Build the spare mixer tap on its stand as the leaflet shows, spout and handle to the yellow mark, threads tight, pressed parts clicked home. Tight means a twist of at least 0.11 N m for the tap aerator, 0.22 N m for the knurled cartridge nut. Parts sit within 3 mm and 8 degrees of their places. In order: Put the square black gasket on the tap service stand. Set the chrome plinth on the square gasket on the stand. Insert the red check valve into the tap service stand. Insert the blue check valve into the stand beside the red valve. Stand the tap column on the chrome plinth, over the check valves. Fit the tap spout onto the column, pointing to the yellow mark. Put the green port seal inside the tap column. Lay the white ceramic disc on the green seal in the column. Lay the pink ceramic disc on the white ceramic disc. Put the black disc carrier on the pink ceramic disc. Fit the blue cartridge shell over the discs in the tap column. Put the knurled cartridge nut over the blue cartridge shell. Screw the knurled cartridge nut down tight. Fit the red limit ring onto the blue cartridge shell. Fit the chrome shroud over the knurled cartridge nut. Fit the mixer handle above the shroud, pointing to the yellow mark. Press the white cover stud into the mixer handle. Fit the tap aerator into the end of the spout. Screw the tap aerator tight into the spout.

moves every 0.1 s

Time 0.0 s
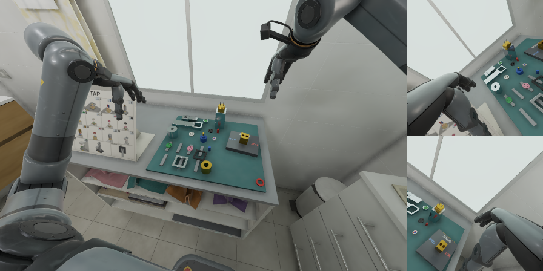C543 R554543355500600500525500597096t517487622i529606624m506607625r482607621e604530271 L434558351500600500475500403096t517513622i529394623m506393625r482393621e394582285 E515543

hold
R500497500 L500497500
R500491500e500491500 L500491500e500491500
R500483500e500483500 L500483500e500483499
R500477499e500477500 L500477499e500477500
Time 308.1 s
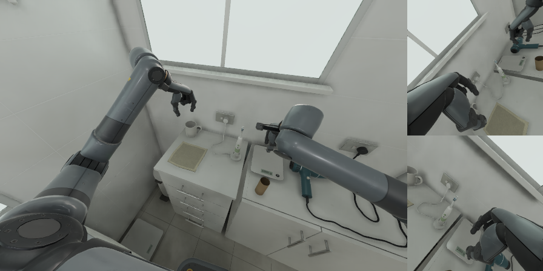C543 R564596339500600499535500594015t517525623i525568625m506544575r487540566e617567251 L478572368500600501424501435029t517485624i526422625m506456575r487459567e413581303 E515543

B500500500 E504500
E522501
E551502
E584504
E614506
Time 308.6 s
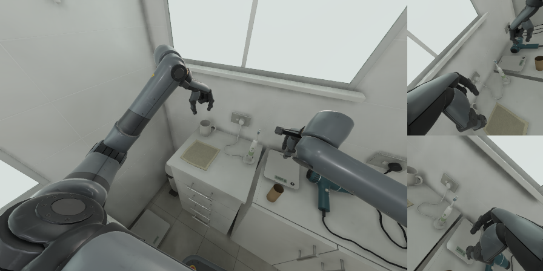C544 R583595326500600499550500586015t517525623i525568625m506544575r487540566e620567230 L503572369500600501414501449029t517485624i526422625m506456575r487459567e427581316 E525543

E635507
E647507
E648507
E637507
E615506
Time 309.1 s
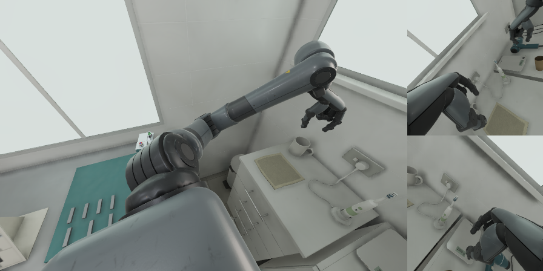C546 R629595241500600499596500528015t517525623i525568625m506544575r487540566e590566146 L601571328501600500402501522029t517485624i526422625m506456575r487459567e510580341 E568545

E583504
E548502
hold
hold
hold
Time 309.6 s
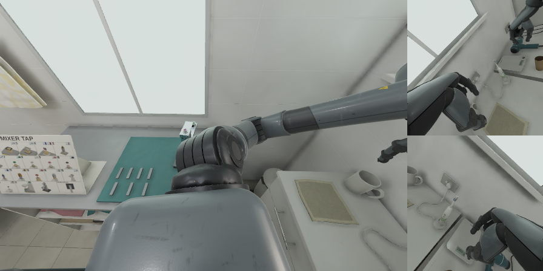C546 R628594203500600499600500500015t517525623i525568625m506544575r487540566e564566124 L626570294501600500413501549029t517485624i526422625m506456575r487459567e542580333 E585546

hold
hold
hold
L497502512501497494500
L495506526502494486500
L491510541503491479500
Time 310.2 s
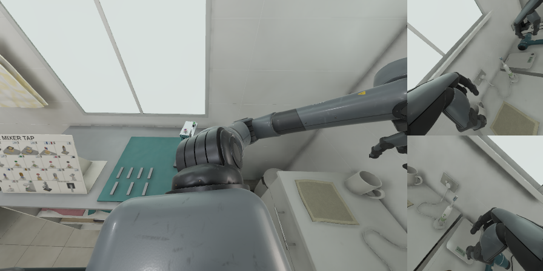C546 R628594203499600499600501499015t517525623i525568625m506544575r487540566e563566124 L625572302514599502411512544029t517485624i526422625m506456575r487459567e536583336 E585546

L489512552504489473500
L487514557506487471500e432539495
L485514556508485472500e434539483
L482514555510483475500e439536475
L479514555511481477500
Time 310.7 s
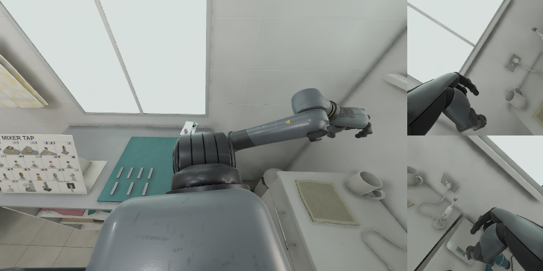C546 R628594203499600499600501499015t517525623i525568625m506544575r487540566e563566123 L618579332556579525417551525029t517485624i526422625m506456575r487459567e502602331 E585546

L476513554511480481500
L473512551510478485500
L470512549510476488500
L468511547510475491500
L465509544508473495500
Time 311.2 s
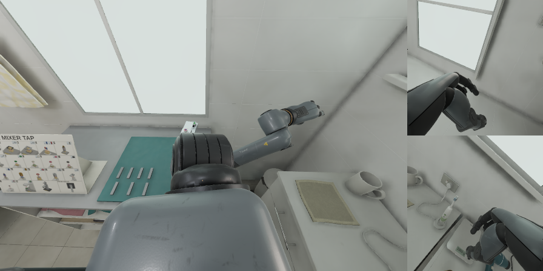C546 R628594203500600499600500499015t517525623i525568625m506544575r487540566e564566123 L602584360554557562425566503029t517485624i526422625m506456575r487459567e487616308 E585546

L462509542506472499500e505513460
L461509540504471502500e500505481
L459508538503469504500e495499501
L457507536501467506500e501499505
L455507534500466508500e513502501
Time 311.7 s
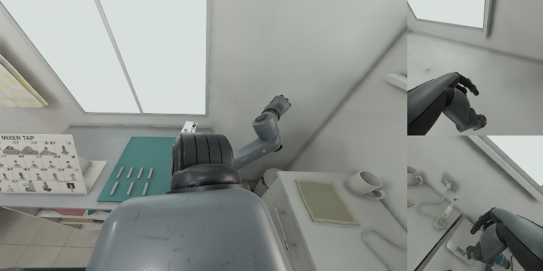C546 R628594203500600499600500499015t517525623i525568625m506544575r487540566e564566123 L577587382508555583430562466029t517485624i526422625m506456575r487459567e486618300 E585546

L454509530500464511500e522503498
L454512526500463514500
L454515522500463517500
L453518519499463518500
L452521515499463519500
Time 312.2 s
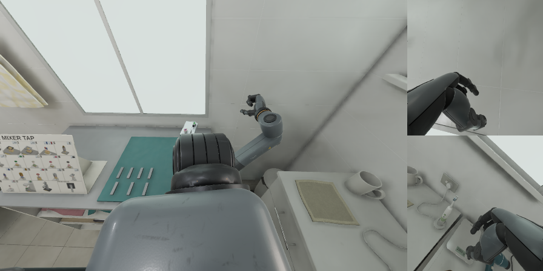C546 R628594203500600499600500499015t517525623i525568625m506544575r487540566e563566123 L549594394441547566452545425029t517485624i526422625m506456575r487459567e496619301 E585546

L451523512499464520500
L450524509497464520500
L449525507495464519500
L447525505493464518500
L446525504492465517500
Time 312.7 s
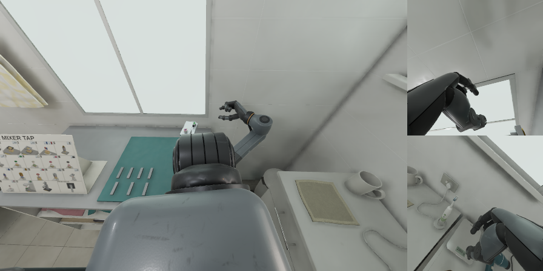C546 R628594203500600499600500499015t517525623i525568625m506544575r487540566e563566123 L519606396402520509497528404029t517485624i526422625m506456575r487459567e503617307 E585546

L447524503492467515500e510493516
L451521503492470513500e514494513
L462516502492477509500e516495509
L474512501494484506500e513495507
L487507499497492503500e507497504
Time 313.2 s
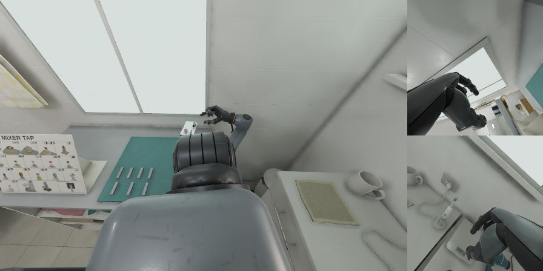C546 R628594203500600499600500499015t517525623i525568625m506544575r487540566e563566123 L499614395406500467533519407029t517485624i526422625m506456575r487459567e509614313 E585546

L496502499
hold
hold
hold
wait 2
L496502498500501500500
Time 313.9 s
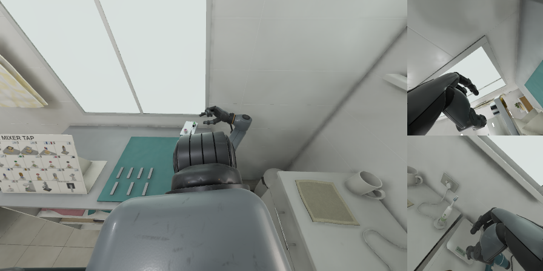C546 R628594203500600499600500499015t517525623i525568625m506544575r487540566e563566123 L498615395406500465534519408029t517485624i526422625m506456575r487459567e509614313 E585546

L491505495500503500500
L486509493499505500500
L482510491499506500500
L480508492500505500500
L480504493
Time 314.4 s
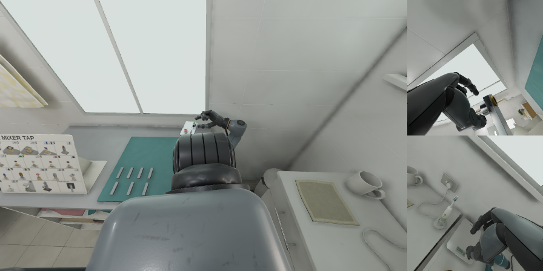C546 R628594203500600499600500499015t517525623i525568625m506544575r487540566e563566123 L491619392404499472527518405029t517485624i526422625m506456575r487459567e501618306 E585546

L484502495
L490501497
L495501499
hold
hold
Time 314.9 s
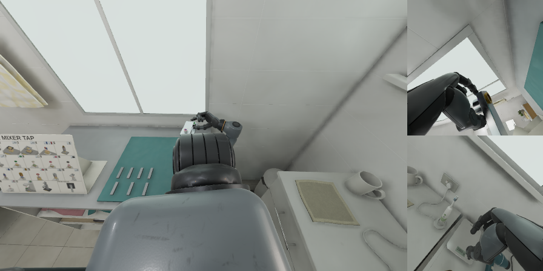C546 R628594203500600499600500499015t517525623i525568625m506544575r487540566e563566123 L485619390404500473526518405029t517485624i526422625m506456575r487459567e497619303 E585546

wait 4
L500500499
L500500498500500501500
hold
hold
hold
Lt500495500i500505500
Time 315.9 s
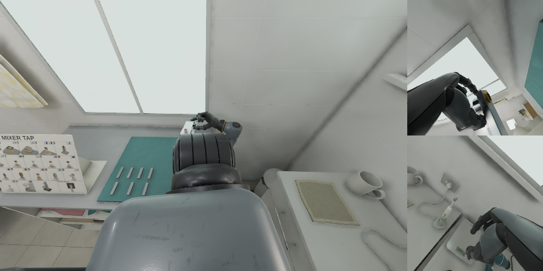C546 R628594203500600499600500499015t517525623i525568625m506544575r487540566e563566123 L485619390404499473526518405029t517485624i526422625m506456575r487459567e497619303 E585546

hold
Lt500495500i500505500
Lt500495500i500505500
Lt500495500i500505500
Li500505500
